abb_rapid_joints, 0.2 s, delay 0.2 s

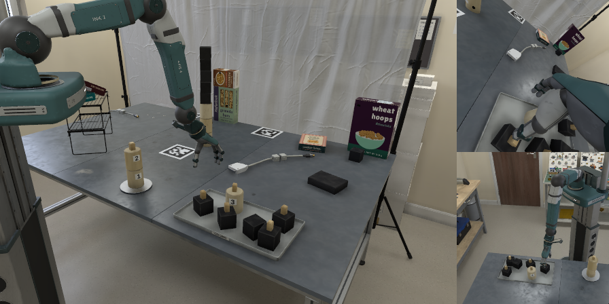R joints -26 69 99 -20 0, 528 249 186, -9 -4 -100, 89 44 -10, 86, tips 15 -4 124, 21 97 125, 4 97 125. Torso joints 936. Base. Camera 394 -917 730, 17 90 -39, 98 -18 1
MoveAbsJ [-26.4,69.2,99.4,-20.0,0.0], vmax, fine, tool0;
g_MoveTo 86.1;
Set_thumb [14.7,-3.8,124.1];
Set_index [21.4,97.1,125.1];
Set_middle [4.1,97.5,125.1];
Set_torso [936.1];
Set_base [0.0,0.0,0.0];

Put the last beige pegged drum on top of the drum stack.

MoveAbsJ [-18.5,75.7,86.1,-12.8,3.9], vmax, fine, tool0;
g_MoveTo 85.8;
Set_thumb [15.0,-3.6,123.9];
Set_index [21.4,97.2,125.0];
Set_middle [4.1,97.7,125.1];
Set_base [0.1,0.0,0.0];
